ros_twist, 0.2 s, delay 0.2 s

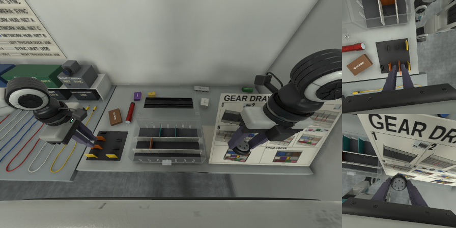R 299 -234 156, 0 0 -100, 0 -100 0, 56. L 344 327 79, 0 -1 -100, -100 -1 0, 17. Base. Head 0 52. Camera 145 0 517, 62 0 -79, 0 -100 0

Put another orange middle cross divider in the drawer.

right_twist: {linear: {x: 0.000, y: 0.000, z: 0.000}, angular: {x: 0.00, y: 0.00, z: 0.00}}
right_gripper: {position: 0.049}
left_twist: {linear: {x: -0.002, y: 0.007, z: -0.043}, angular: {x: 0.00, y: 0.00, z: 0.00}}
left_gripper: {position: 0.017}
cmd_vel: {linear: {x: 0.000, y: 0.000}, angular: {z: 0.00}}
head: {pan: 0.00, tilt: 0.00}
